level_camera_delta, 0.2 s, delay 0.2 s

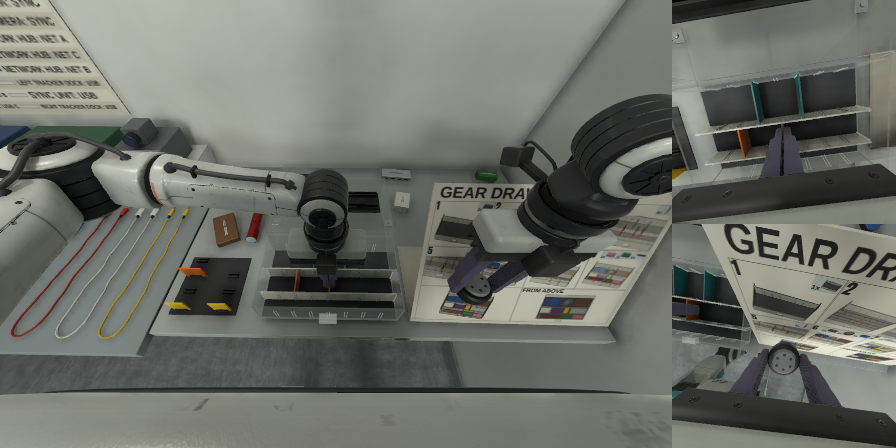R 234 359 154, 0 100 0, 100 0 0, 56. L -15 472 209, 0 100 0, 100 0 -2, 2. Base. Head 0 52. Camera 516, 0 79 62, 100 0 0

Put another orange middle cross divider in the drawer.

R500500500500500500493 L500511500500500500498 B500500500 E501500
